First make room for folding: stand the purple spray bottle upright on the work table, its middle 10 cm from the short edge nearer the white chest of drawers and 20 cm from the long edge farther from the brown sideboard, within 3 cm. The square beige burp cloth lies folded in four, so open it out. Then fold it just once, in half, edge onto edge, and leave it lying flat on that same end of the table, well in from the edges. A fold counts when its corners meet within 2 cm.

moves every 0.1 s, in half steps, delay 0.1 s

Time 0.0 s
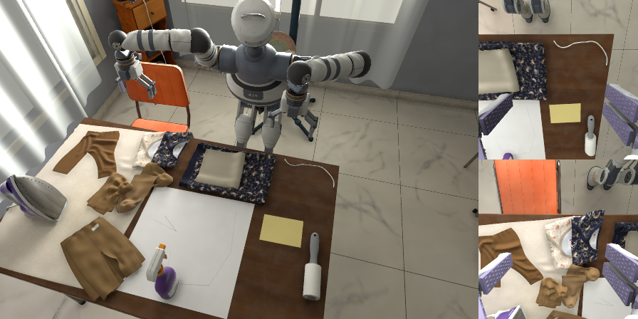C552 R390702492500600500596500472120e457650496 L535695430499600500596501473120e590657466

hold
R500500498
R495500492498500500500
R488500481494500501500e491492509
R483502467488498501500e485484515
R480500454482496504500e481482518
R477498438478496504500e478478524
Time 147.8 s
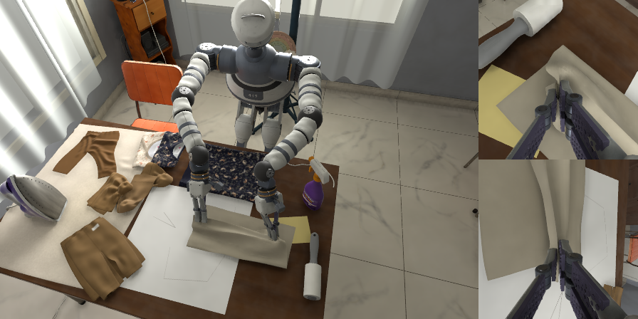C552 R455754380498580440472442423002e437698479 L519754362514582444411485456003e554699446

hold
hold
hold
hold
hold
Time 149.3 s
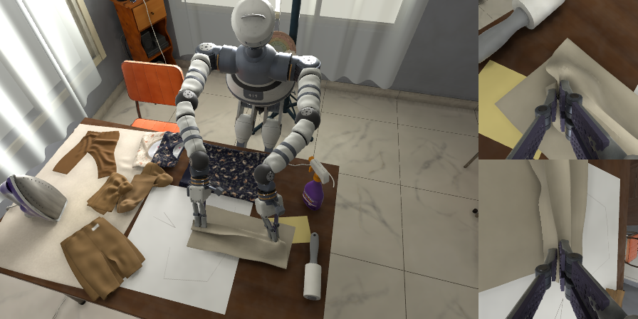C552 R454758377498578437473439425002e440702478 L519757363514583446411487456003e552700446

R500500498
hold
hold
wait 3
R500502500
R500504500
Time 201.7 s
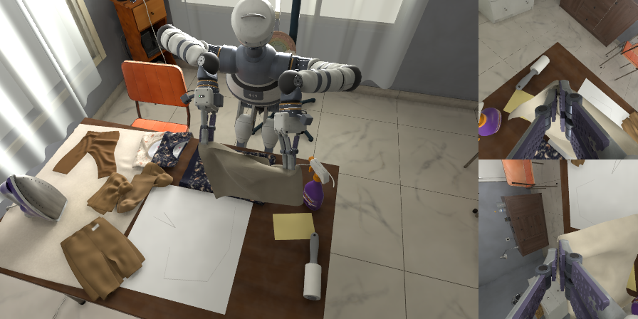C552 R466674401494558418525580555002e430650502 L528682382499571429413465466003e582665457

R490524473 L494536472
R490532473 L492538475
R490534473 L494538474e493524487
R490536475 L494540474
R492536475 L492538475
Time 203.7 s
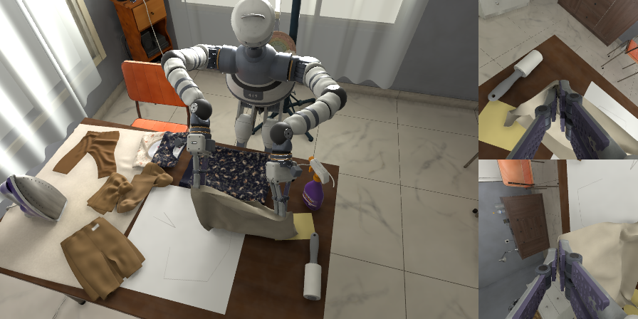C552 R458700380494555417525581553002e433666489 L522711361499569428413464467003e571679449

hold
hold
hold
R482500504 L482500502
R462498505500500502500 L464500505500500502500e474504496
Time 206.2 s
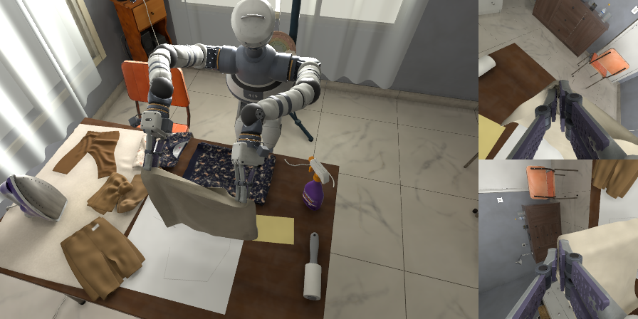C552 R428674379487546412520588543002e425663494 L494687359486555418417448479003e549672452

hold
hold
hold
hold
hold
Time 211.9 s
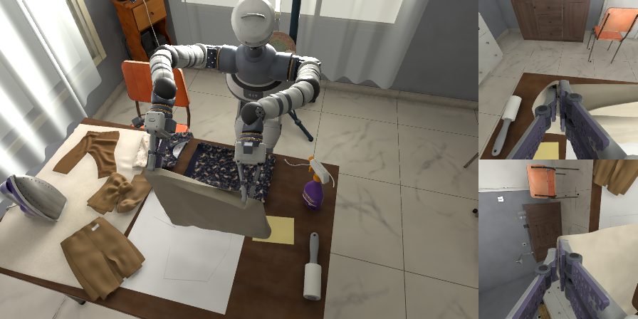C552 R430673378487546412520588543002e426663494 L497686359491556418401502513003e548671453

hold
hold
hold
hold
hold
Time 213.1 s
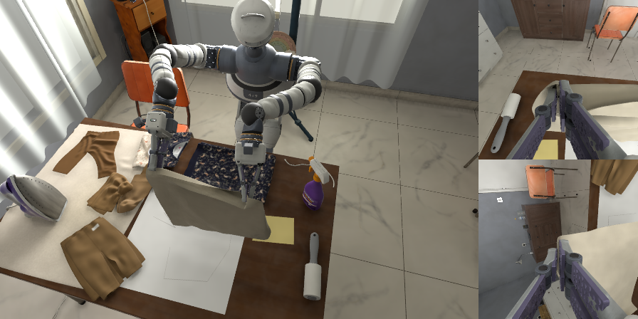C552 R431675380487546412521588543002e425663495 L497689361491557418401502512003e550671452

R514532549510500499500 L506548546508498501500e544508492
R511532555512500497500 L502542552512500503500
R507530560514500497500 L503534556514500503500
R505532564514500499500 L503530560514500501500
R505532562514500499500e471494535 L505530558512500501500
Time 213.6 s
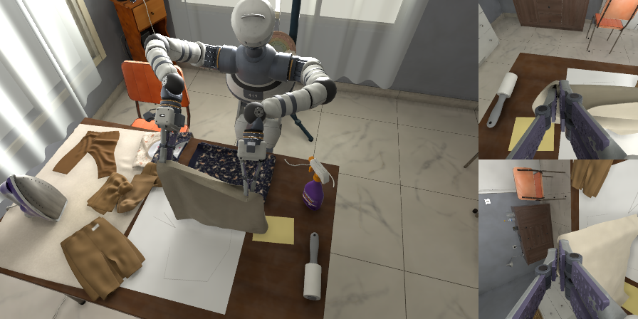C552 R434683394488554417522583550002e417658504 L498700374490563423401498512003e562672451

R505532562514500497500 L507532558512498501500
R509532559514500497500 L509532557512498501500e528506500
R511534559514500499500 L509532555512498501500
R513536557514500499500e476508522 L511534553512498501500
R513540557516500497500e473520514 L513538553514498501500
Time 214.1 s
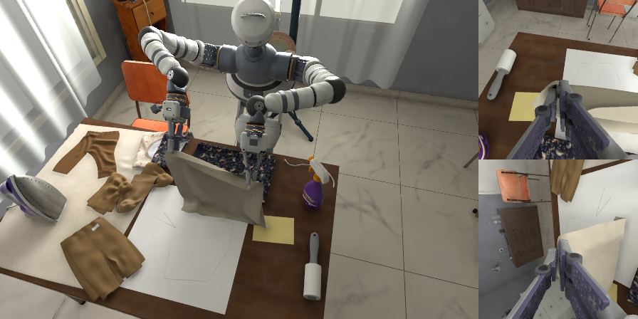C552 R437692410488562423523578559002e410656513 L500708389489569429401495510003e569672451

R515540557516500497500e477518514 L513538555514498503500
R517540555516498499500e479518510 L515538553514496503500
R517542553516500499500e481518508 L514540551514496501500
R515542553516500497500e487510509 L514540549514494503500
R517544555518500496500e491506509 L514542549514492503500
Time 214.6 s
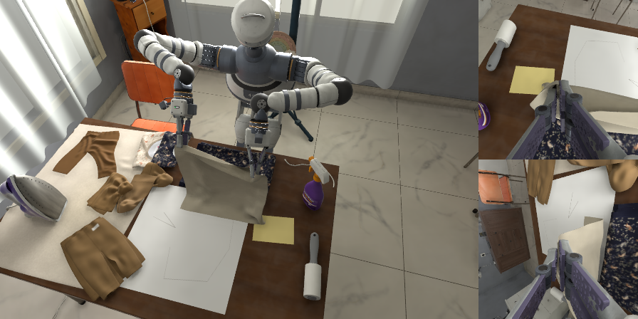C552 R440702425490572431525569568002e404660517 L504718403489577437401492507003e576673452

R517542553516500499500e493504509 L514538547514492503500
R516546551516500499500 L512540545514492503500
R516546551516500497500 L512540543514490505500
R516544551516500497500 L512538543514490505500
R516548551518500498500 L512538541514490503500
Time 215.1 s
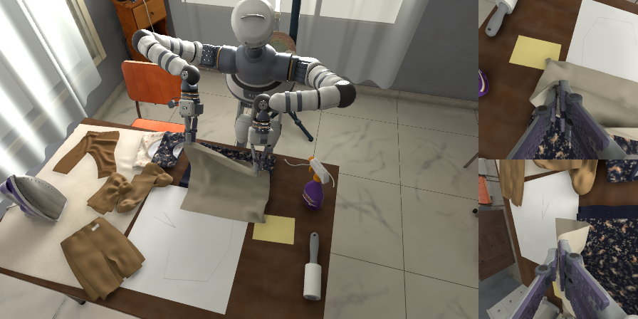C552 R445714439491580441526559576002e401662519 L507729415491583446401487497003e579676451

R514548549518500498500 L511536537512488503500
R514548545516498497500 L511536535512488505500
R514550545516500497500e492516495 L511536535512488505500
R514552543516500497500 L511534533514486505500
R514552541516500497500 L509532529514486505500
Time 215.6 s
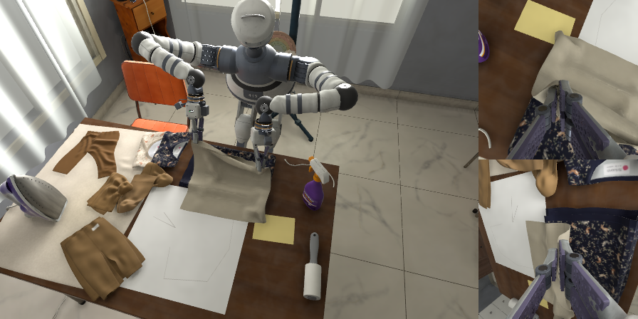C552 R449727452493588453527547584002e400664519 L510738425492589454402484485003e581679451

R512554541514500499500 L508530525512488503500e502520496
R511554539512500499500 L508528523510490503500
R511554535510500497500 L506526522510490503500
R511552533510500497500 L506522520510492501500
R508544527508498499500 L505518516508492501500
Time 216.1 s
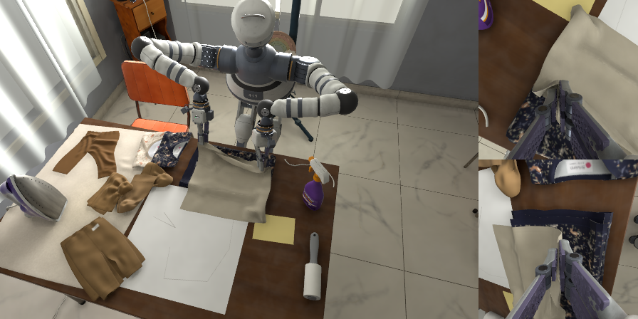C552 R452742462495593462528538588002e399667517 L512746432494593463405483473003e582683450

R508536521506498499500 L503514512506494501500
R503520512 L503508506504496502500
R500506504502500500500 L500502502
hold
hold
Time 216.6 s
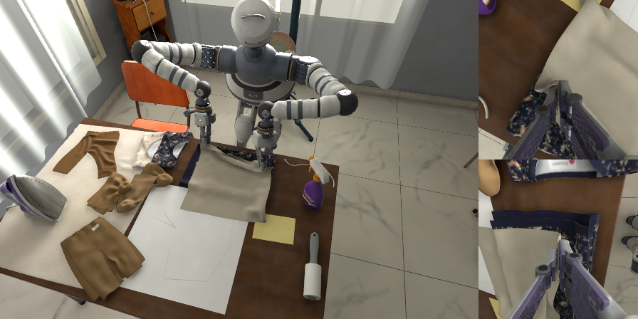C552 R453748466495594466527534590002e400670514 L513749434494594467407483468003e583685450

hold
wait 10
R499482494498500500500e500498504 L501480492496506498500
R499464486496500500500e499492510 L502458482494510497500
R500456482496500500500 L502450478492512497500
R504458480496500500500 L504450474490514495500
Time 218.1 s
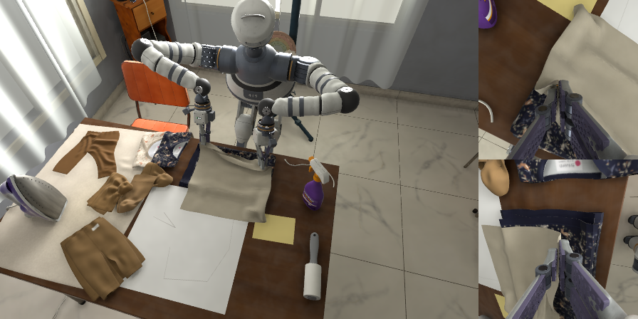C552 R453743464495593464527536589002e399669515 L513743432494593464405484474003e583683451

R510460475496500502500 L512454471490512495500
R516466473494500503500 L517462468492510497500e521496508
R526490480 L524486476496500500500e527510506
R531516491500500500500 L529516487500490504500e527514506
R527532506504498498500 L526536504506484505500e524516504
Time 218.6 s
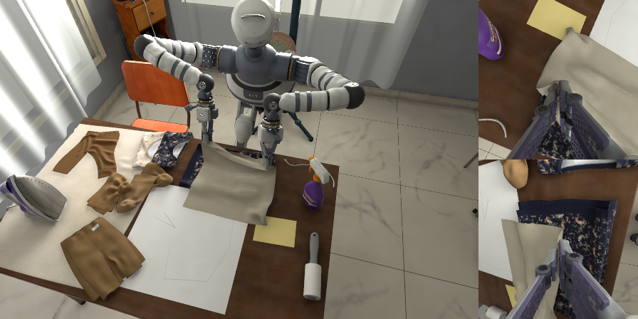C552 R457736458494592461527539588002e404664513 L517735425493591459403484481003e588680453

R521540516504500498500 L521546516510480505500
R514544525504500500500 L516548523512482505500
R510542525504500500500 L512548525510484505500
R508536523506500497500 L508542523510486503500
R506530520 L506534520510488503500
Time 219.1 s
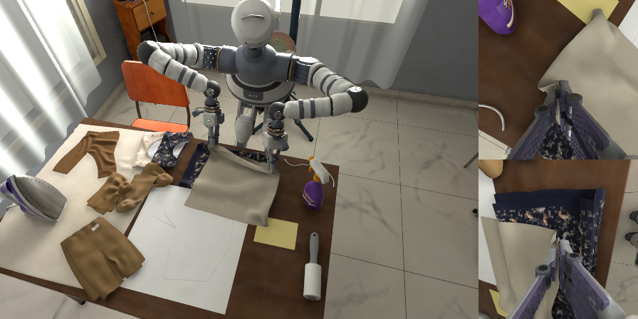C552 R462747463495593465527536589002e407666507 L522747430494594466408482464003e592685454

R503516510 L503518510506492501500
L502506504
R500500502
hold
L500500500
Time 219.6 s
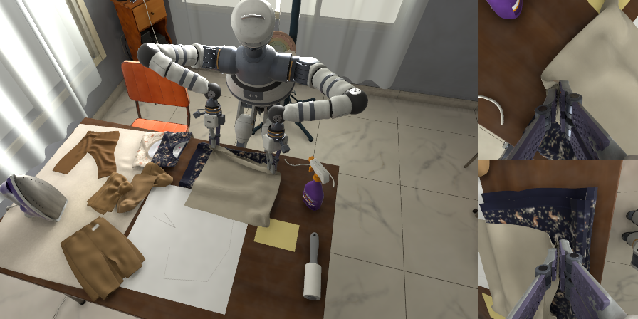C552 R462750465495594466528534590002e408667505 L523750432495595469410482459003e592686453

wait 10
L500500500500500500540
L500500500500500500540
L500500500500500500540
L500500500500500500540
L500500500500500500540
L500500500500500500534
hold
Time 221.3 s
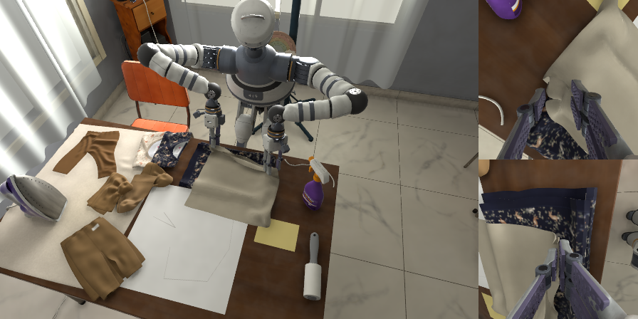C552 R462750465495594466528534590002e408667505 L523750432495595469410482460042e592686453

hold
hold
hold
hold
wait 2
L498480502504494502500e498498500
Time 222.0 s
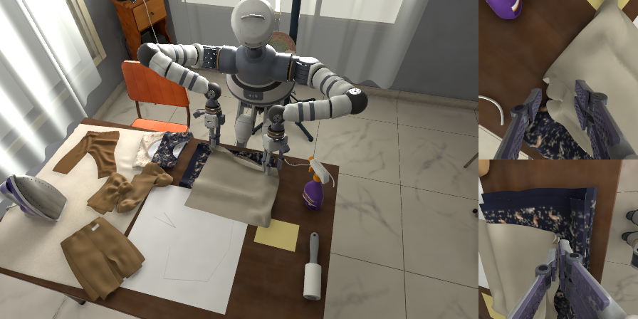C552 R462750465495594466528534590002e408667505 L523750432495595469410482460048e592686453

L496456504508486503500e498486502
Re496506498 L490444501510480505500e490476501
L484444497512476505500e480474498
L481456494512472503500e475478494
L485470493512468503500e473486492
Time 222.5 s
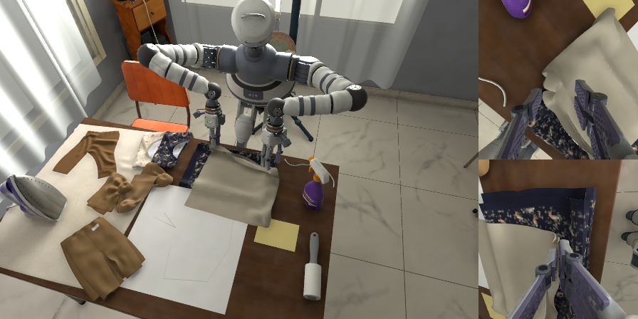C552 R462750465495594466528534590002e407668505 L521739432495597476417483446048e590682453

L485478491512466503500
L483480491512466501500
L483480489512466501500
L483480489512464501500
L481480488510464503500
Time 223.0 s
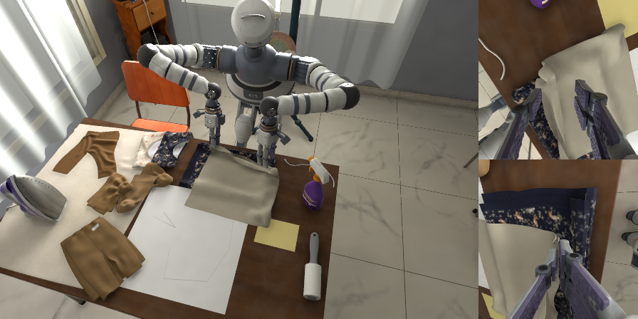C552 R462750465495594466528534590002e407668505 L516733430500599487439490422048e582679451

L479480488510464503500
L481480488512464501500e469496495
L481482488512466501500e469500495
L487490493508478501500
L494496499
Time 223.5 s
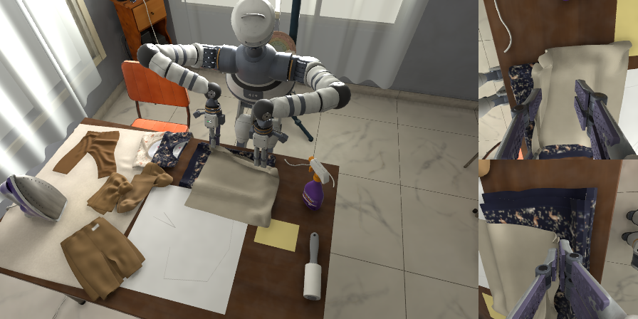C552 R462750465495594466528534590002e407668505 L511727426500600499468499405048e574677450

hold
hold
hold
hold
hold
L487520487
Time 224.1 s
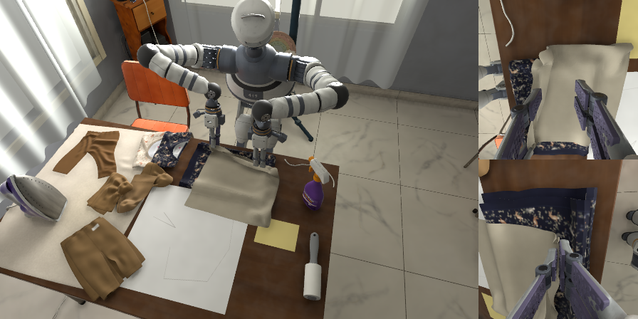C552 R462750465495594466528534590002e407668505 L510727426500600500472500404048e573676450

L476540476
L469550470
L470550472
L470552474498498502500
L474554474e469532491
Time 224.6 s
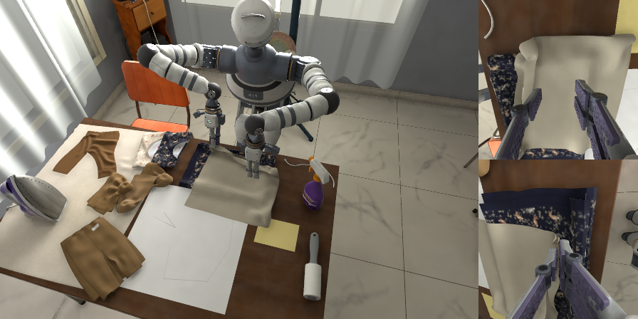C552 R462750465495594466528534590002e407668505 L504737420500600501472501404048e566681448

L478554478e475534492
L481554486e479532494
L485546489
L489534491
L496518494498500500500
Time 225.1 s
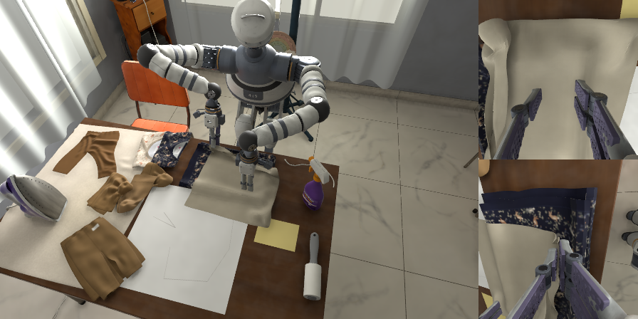C552 R462750465495594466528534590002e407668505 L498751415500600500472500404048e559689446

L498506498
hold
L500500500
hold
L500502500
L500506500
L500508500
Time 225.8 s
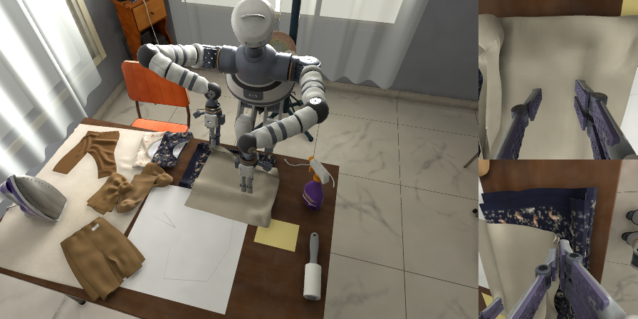C552 R462750465495594466528534590002e407668505 L498752415500600500472500404048e558690446

L500508500
L500506500
L500506500
L500508500
L500508500
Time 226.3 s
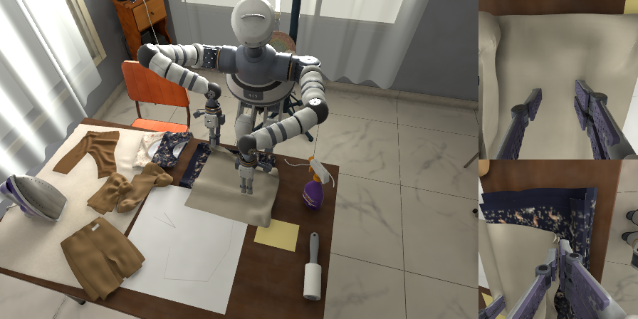C552 R462750465495594466528534590002e407668505 L498754415500600500472500404048e558691446

L500506500
L500506500
L500506500
L500506500
L500508500
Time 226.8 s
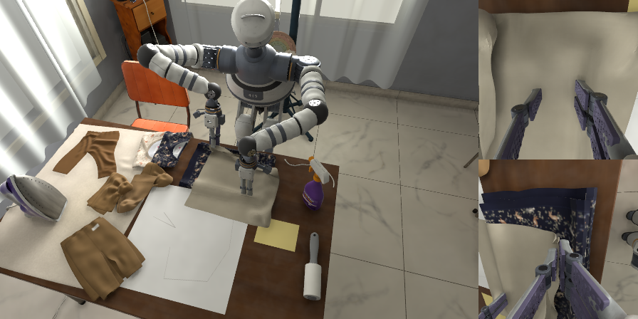C552 R462750465495594466528534590002e407668505 L498756415500600500472500404048e558691446

L500500500
hold
hold
hold
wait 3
R488500503 L488500503
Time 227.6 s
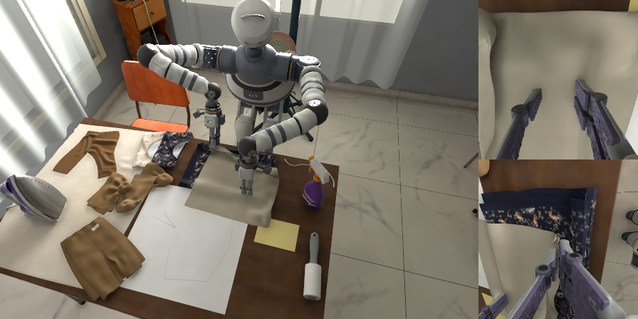C552 R462750465495594466528534590002e407668505 L498757415500600500472500404048e558691446

R477500508 L475500508
R471500509 L469500509
R471500509 L471500509
R471500509 L473500508
R471500509 L471500509
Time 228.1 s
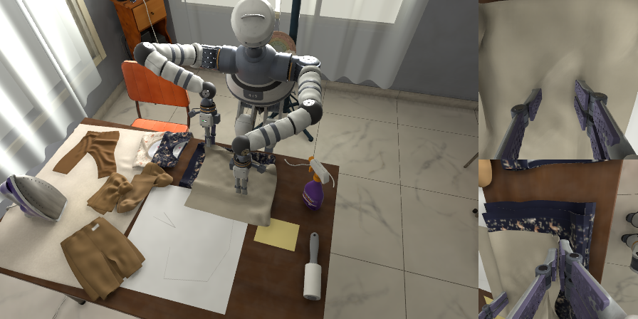C552 R457750467496594466527534590002e402669510 L492757416500600500472500404048e552691446

R471500509 L471500509
R475500508 L475500508
R484500505 L484500505
hold
hold
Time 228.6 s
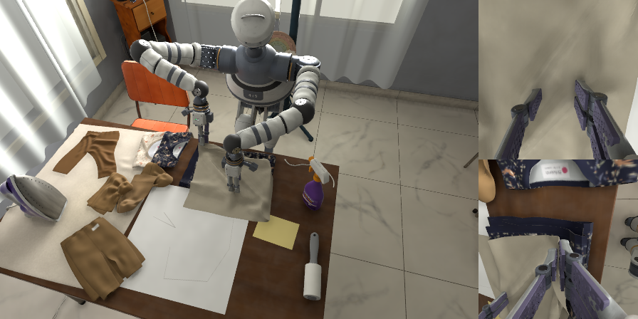C552 R450750469495594466528534590002e397671517 L486757419500600500472500404048e546691448

hold
hold
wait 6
R497474488498500500500 L512474501494494503507
R496446476e501482514 L526446500488488505500e552468496
R499428466496500502500e505476514 L538430501487484507500e562460501
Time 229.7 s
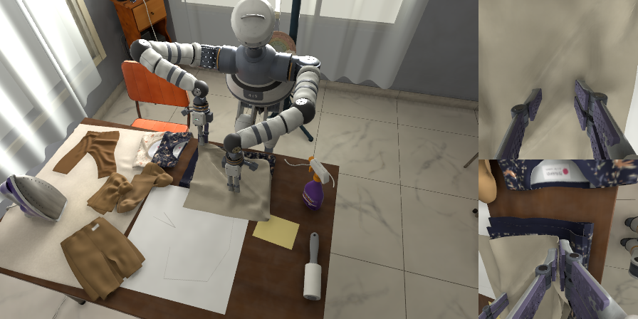C552 R450748468495594465528535590002e397670518 L486755419499600498474498403048e548690447

R500426458494500503500 L542430500485482509500e566456502
R500424452488498501500 L540430499485482511500e567460506
R504424448482498502500e508486501 L538438497485480513500
R505428445480500502500e507494493 L530456495485478517500
R507430443480500502500e511492489 L522468494484478521500
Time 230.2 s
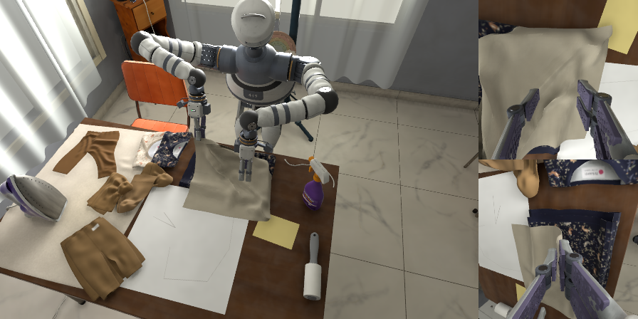C552 R450728456495590458526542587002e399664520 L497736418491598482491481402055e566679448

R507430443480500502500 L520474494484478521500
R507430443480500502500 L520476496484478523500
R507428441480500502500e519484488 L520476494484478523500
R507430443480500502500e512500481 L518478494486480523500
R505430443480500502500e512500481 L517478492484480523500
